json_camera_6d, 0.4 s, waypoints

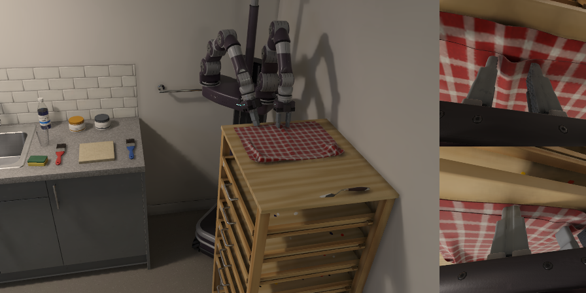R 182 -114 1994, 28 95 12, 77 -29 57, 0. L 312 -107 1991, -2 93 36, 97 -7 23, 39. Camera 1334, 5 -85 -52
{"right": {"position": [0.182, -0.114, 1.994], "rotation": [-0.580, 0.067, 0.812, 0.766, -0.294, 0.572], "gripper": 0.000}, "left": {"position": [0.312, -0.107, 1.991], "rotation": [-0.235, -0.358, 0.903, 0.972, -0.070, 0.225], "gripper": 0.039}}

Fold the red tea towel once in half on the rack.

{"right": {"position": [0.183, -0.112, 1.995], "rotation": [-0.580, 0.065, 0.812, 0.766, -0.295, 0.571], "gripper": 0.000}, "left": {"position": [0.311, -0.104, 1.993], "rotation": [-0.235, -0.359, 0.903, 0.972, -0.070, 0.225], "gripper": 0.039}}
